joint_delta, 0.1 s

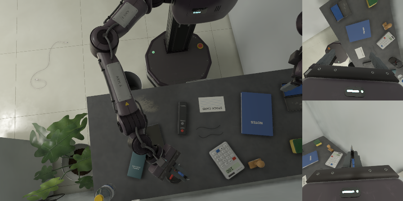R joints 103 45 -111 63 -13 32 92, 778 -213 261, 64 66 -40, 72 -69 1, 9. L joints 162 14 -146 90 -73 63 -164, 487 195 366, 4 6 -100, 84 -54 0, 110. Torso joints 620. Camera 683 -318 1082, -23 4 -97, 14 99 0

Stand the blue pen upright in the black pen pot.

R469477517447526512499491 L501500500501500500500500
